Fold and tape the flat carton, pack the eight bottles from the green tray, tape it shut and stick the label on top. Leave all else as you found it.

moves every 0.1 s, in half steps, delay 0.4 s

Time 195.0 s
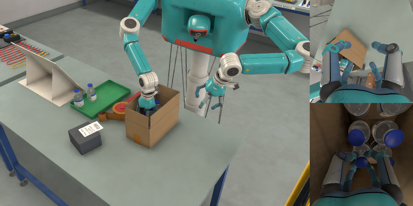C538 R490719503494600505513505401019t500484622i517500623m500516622r485500622e471632561 L555676475473594521576534445066t500540623i539500623m500461623r461500623e641620473

R502494502t500499500i501500500m500501500r499500500
R502492502t500498500i502500500m500502500r498500500
Rt500497500i502500500m500503500r498500500
R500494500t500497499i503500499m500503499r497500499
R502490500t500488500i512500500m500512500r486500500
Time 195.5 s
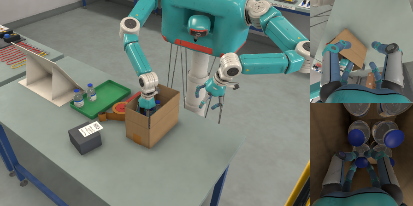C538 R490719503494600504513505401020t500483622i518500623m500516622r484500623e471632561 L555676475473594521576534445066t500540623i539500623m500461623r461500623e641620473

R504468501t500481501i519500500m500520501r475500499
R504442499m500517501r475500498
R501408494r488500500e477440493
R497384492m500505500r499500501e475424492
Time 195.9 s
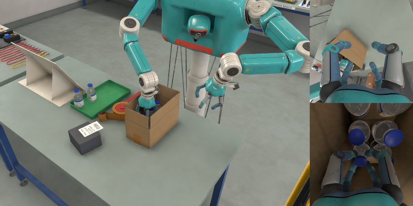C538 R490718503494600504513505401029t500478622i521500623m500520622r480500623e470632561 L555676475473594521576534445066t500540623i539500623m500461623r461500623e641620473

R495370491r503500501
R490376497
R469406520
R443442546500500498500r501500500
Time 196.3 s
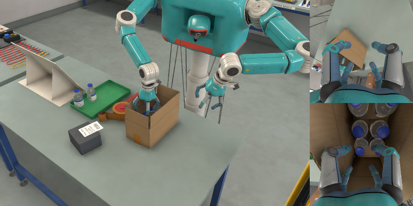C538 R491703502493600504513505401064t500461623i538500623m500538623r457500622e467624561 L555675475473594521576534445066t500540623i539500623m500461623r461500623e641620473

R421474572e418470569
R407492586498500498500e413480585
R402500591498500498500e420484596
R403504589
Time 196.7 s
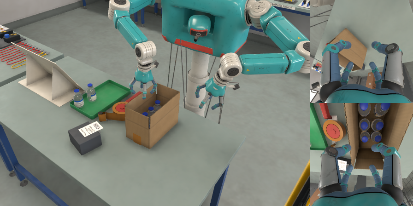C538 R486681504494600504513505401066t500460623i539500623m500539623r460500623e459609563 L555676475473594521576534445066t500540623i539500623m500461623r461500623e641620473

R401508589500500498500
R401510587499500496500
R399514585
R397516583498500498500e470496595
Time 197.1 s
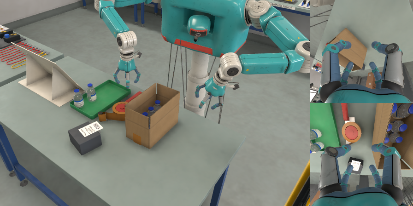C538 R465679522495600503513503401066t500460623i539500623m500539623r460500623e441603581 L555676475473594521576534445066t500540623i539500623m500461623r461500623e641620473

R398522581e480494586 Le500500500
R400528579
R409542576500500498500
R414548567498500498500
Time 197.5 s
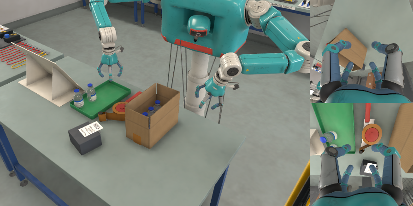C538 R443683541498600502514502401066t500460623i539500623m500539623r460500623e430603603 L555676475473594521576534445066t500540623i539500623m500461623r461500623e641621473

R425558562498500498500
R434556553
R459538535
R482516516
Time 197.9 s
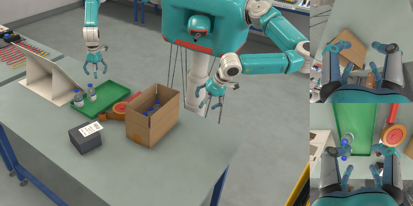C538 R422691557499600501514501401066t500460623i539500623m500539623r460500623e427604620 L555675475473594521576534445066t500540623i539500623m500461623r461500623e641620473

R495502505
hold
hold
R500526502t500505500i496500500m500496500r504500500e501510490
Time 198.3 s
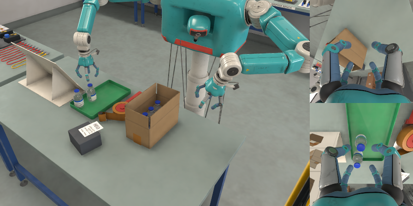C538 R410701567500600500514500401066t500460623i539500623m500539623r460500623e426609626 L555675475473594521576534445066t500540623i539500623m500461623r461500623e641620473

R499554504i495500500m500495500r505500500e503528482
R502562502t500506500i495500500m500495500r505500500e504536482
R502556502t500506500i495500500m500495500r505500500
R502540502t500506500i495500500m500495500r505500500
R502528502t500506500i495500500m500495500r505500500
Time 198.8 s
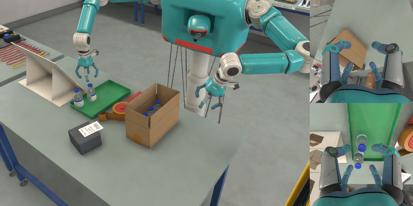C538 R410702567500600500514500401065t500460623i539500623m500539623r460500623e426611626 L555675475473594521576534445066t500540623i539500623m500461623r461500623e641620473

R500516500t500506500i495500500m500495500r505500500
R500508502t500506500i495500500m500495500r505500500
Rt500506500i495500500m500495500r505500500
Rt500506500i495500500m500494500r505500500
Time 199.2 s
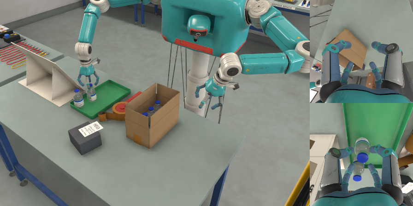C538 R410715567500600501514501401052t500468624i534500623m500534623r466500623e427618622 L555676475473594521576534445066t500540623i539500623m500461623r461500623e641620473

R502498500t500506500i495500500m500494500r505500500
Rt500506500i495500500m500494500r505500500
Rt500506500i495500500m500494500r505500500
Rt500506500i495500500m500494500r505500500
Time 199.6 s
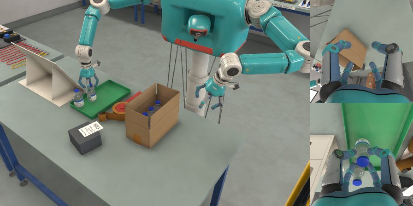C538 R409719568500600500514500401039t500476624i528500623m500528623r472500623e428620621 L555676475473594521576534445066t500540623i539500623m500461623r461500623e641620473

Rt500501500i497500500m500499500r505500500
Rt500500499i500500499m500499499r505500500
Ri500500499r505500500
Rr506500500
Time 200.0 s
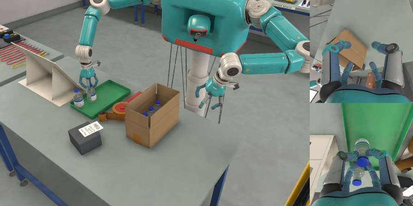C538 R410719567500600500514500401024t500483624i522500623m500521624r478500623e428620621 L555676475473594521576534445066t500540623i539500623m500461623r461500623e641620473

Rr504500499
Rt500514493i480500491m500480491r518500490
R502492502t500524485i467500480m500468479r530500478
R500464502t500525484i465500476m500466476r532500475
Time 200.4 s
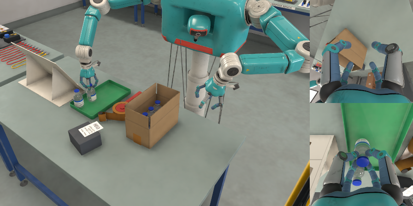C538 R410719567500600500514500401024t500483624i522500623m500521624r484500624e428620621 L555676475473594521576534445066t500540623i539500623m500461623r461500623e641620473

R500428500t500524483i464500474m500465474r532500474
R500392500t500526481i461500469m500462469r534500470
R502368500t500528478i458500464m500459464r537500466e493424535
R507364495t500529477i457500462m500458462r538500464e500424530
R518372486498500500500e503436523
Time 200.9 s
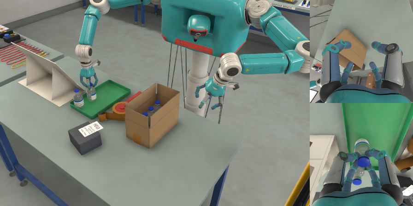C538 R409716568500600500514500401019t500486622i520500623m500519623r487500622e427618622 L555676475473594521576534445066t500540623i539500623m500461623r461500623e641620473

R542390463m501458462r537500465e504452503
R567410441496500499500e503466478
R583428427496500499500e502480458
R590440420496500499500e504482446
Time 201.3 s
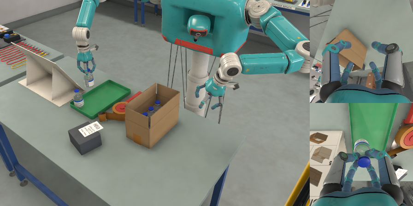C538 R410694567499600500514500401018t500487622i520500623m500519623r488500622e426603629 L555676475473594521576534445066t500540623i539500623m500461623r461500623e641620473

R595456416496500499500e506490430
R597468415494500501500e511492419
R599476413494500501500
R601482413494500499500i457501461m501458462r537501465
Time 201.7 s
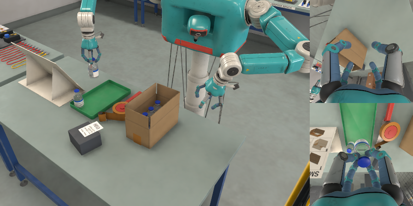C538 R423671555499600497514497401018t500487622i520500623m500519623r488500621e427595626 L555675475473594521576534445066t500540623i539500623m500461623r461500623e641620473

R601486411494500499500t501528478i457501461m501458461r537501465
R597490413494500501500i457501461m502458461r537501465
R597494415494500501500t501528478i457501461m502458461r537501465e546506405
R599498415494500499500t501528478i457501461m502458462r537501466e556504405
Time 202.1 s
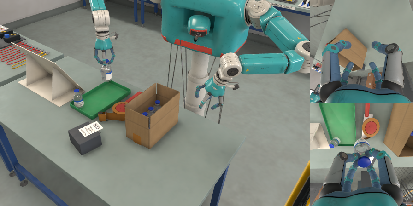C538 R443664536499600494514494401018t500487622i520500623m500519623r488500621e429593609 L555676475473594521576534445066t500540623i539500623m500461623r461500623e641621473

R597500417494500499500t501528478i457501461m502458462r537501466
R594502418494500501500i457501461m502458462r537501466
R590502424494500501500i457501461m502458462r537501466
R582500431494500501500i457501461m502458462r537501466
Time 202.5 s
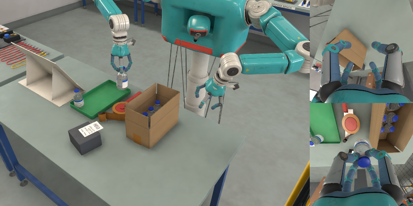C538 R462662519499600490514491401018t500487622i520500623m500519623r488500621e438595587 L555675475473594521576534445066t500540623i539500623m500461623r461500623e641620473

R555498455t501528479i457501461m502458462r537501466
R525496481t501528478i457501460m502458461r537501466
Rt501528478i457501460m502458461r536501466
R500496502498500500500t501528479i457501460m502458461r536501466
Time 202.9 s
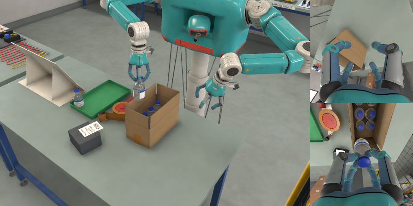C538 R485664498498599486513487402018t500487622i520500623m500519623r488500621e452598568 L555676475473594521576534445066t500540623i539500623m500461623r461500623e641620473

Rt501528479i457501460m502458461r536501467
Rt501528479i457501460m502458461r536501467
Rt501528479i457501460m502458461r536501467
Rt501528479i457501460m502458461r536502467
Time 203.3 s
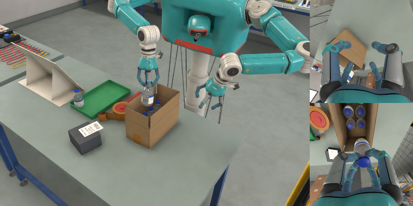C538 R493664491498599485513485402018t500487622i520500623m500519623r488500621e460600562 L555676475473594521576534445066t500540623i539500623m500461623r461500623e641620473

Rt501528479i457501459m503458460r536502467
Rt501528479i457501459m503458460r536502467
Rt501528479i457501459m503458460r536502467
R499496504t501528479i457501460m503458460r536502467
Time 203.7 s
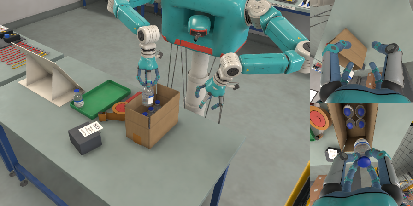C538 R493664491498599484514485402018t500487622i520500623m500519623r488500621e459600563 L555676475473594521576534445066t500540623i539500623m500461623r461500623e641620473

Rt501527479i457501460m503458460r536502467
Rt501527479i457501459m503458460r536502467
R500518500t501527480i457502460m503458460r536502468e502506498
R495556495t501527480i457502460m503457460r536502468e507530493
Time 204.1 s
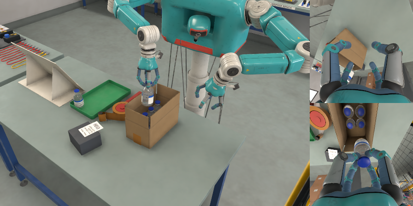C538 R493664491498599484514485402018t500487622i520500622m500519622r488500621e459600563 L555676475473594521576534445066t500540623i539500623m500461623r461500623e641620473

R491588489t501527480i457502460m503457460r536502468e514554490
R492604483t501527480i457502459m503457460r536502468e522568489
R496604485t501527479i457502459m503457459r536502468e528566488
R501604494t501527480i457502460m503457460r535502469
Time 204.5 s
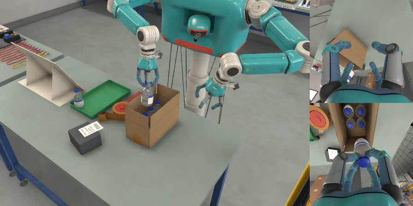C538 R492664491498599484513485402018t500487622i520500622m500518622r488500621e459600563 L555676475473594521576534445066t500540623i539500623m500461623r461500623e641620473

R504596499t501527480i457502460m503457460r535502469
R506586499t501527480i457502459m503457459r535502469
R506576497t501527480i457502459m503457459r535502469
R508568497t501527480i457502459m503457459r535502469
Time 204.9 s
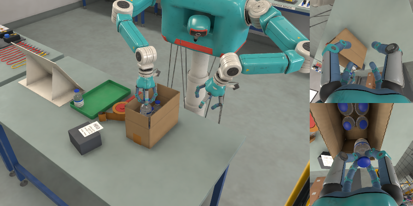C538 R490688488498599485513485402018t500487622i520500622m500518622r488500622e464613560 L555675475473594521576534445066t500540623i539500623m500461623r461500623e641620473

R506556499t501527480i457502459m503457459r535502469
R504538501t501527480i457502459m503457459r535502469
R502520500t501527480i457502459m503457459r535502469
Rt501527480i457502459m503457459r535502470
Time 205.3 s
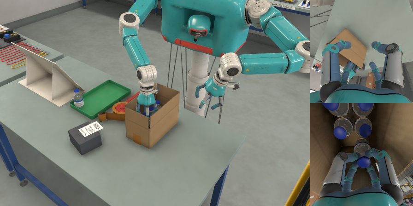C538 R491708487498599485514485402018t500487622i520500622m500518622r488500622e471627559 L555676475473594521576534445066t500540623i539500623m500461623r461500623e641620473

Rt501527480i457502460m503457459r535502469
Rt501527481i458502460m503457459r535502470
Rt501527481i457502460m503457459r535502470
R500500502t501515492i473502484m502473484r520502488
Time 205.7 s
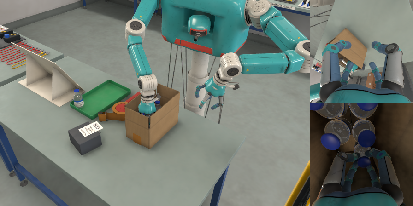C538 R492718486498599484514485402018t500487622i520500622m500518622r488500621e478634559 L555676475473594521576534445066t500540623i539500623m500461623r461500623e641620473

R502498502t500500499i499500500m500499500r501500500
Rt500499500i501500500m500501500r499500500
R502496502t500498500i502500500m500502500r498500500
R499496504t500497499i502500499m500502499r497500499
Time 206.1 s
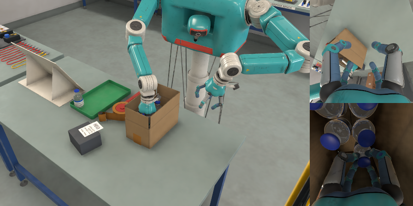C538 R492718486498599484514485402018t500487622i520500622m500518622r488500622e478634559 L555676475473594521576534445066t500540623i539500623m500461623r461500623e641620473

Rt500490500i507500500m500507500r490500500
R501480504t500482501i516500500m500517500r481500501
R503456506t500480501i518500500m500523499r478500501e472464498
R501426508i511500500m500519498
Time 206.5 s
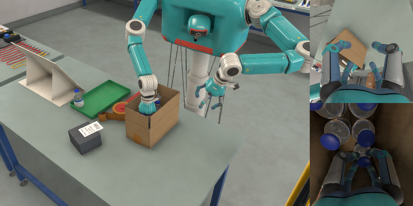C538 R492718486498599484514485402023t500485622i523500623m500522623r485500623e477634559 L555676475473594521576534445066t500540623i539500623m500461623r461500623e641620473

R503396510t500493500i504500500m500509499
R500376512t500497500m500498500
R500370512m500495501e458416508
R485388520
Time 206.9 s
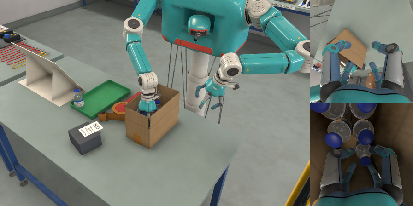C538 R492713487498599484514485402055t500468623i535500623m500536623r469500623e474630559 L555676475473594521576534445066t500540623i539500623m500461623r461500623e641620473

R457422534502500500500
R424458550504500499500
R401484561506500499500
R392500568506500499500e432488567
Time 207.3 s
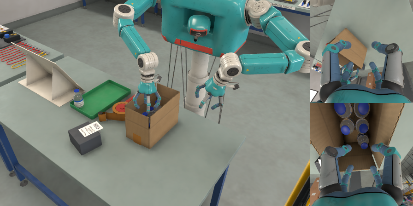C538 R492689490498599484514484402068t500461623i540500623m500542623r461500623e463614560 L555676475473594521576534445066t500540623i539500623m500461623r461500623e641620473

R391504570506500499500
R392504568506500499500
R389508571506500499500
R389508571504500501500
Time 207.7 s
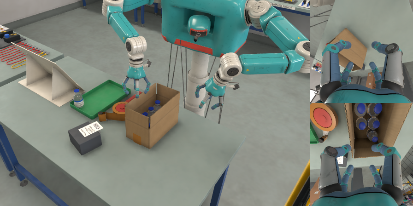C538 R477678499498599486513487402066t500461623i540500623m500540623r461500623e450606571 L555676475473594521576534445066t500540623i539500623m500461623r461500623e641620473

R391512571504500501500e464498570
R395514572506500499500e471498561
R393514572506500499500e477502559
R395518572506500501500e483508552
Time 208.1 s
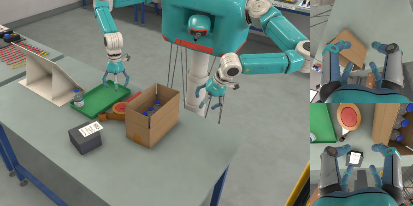C538 R453680514499600491513491401066t500461623i540500623m500540623r461500623e437605587 L555676475473594521576534445066t500540623i539500623m500461623r461500623e641620473

R397524568504500501500e487512547
R404534567504500499500
R406546566506500501500
R415554559504500501500
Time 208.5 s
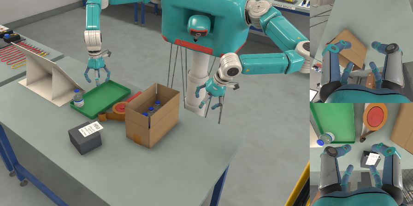C538 R429684530500600494513494401066t500461623i540500623m500540623r461500623e430605602 L555676475473594521576534445066t500540623i539500623m500461623r461500623e641620473

R422556554504500501500
R440544542
R469522522
R489506509
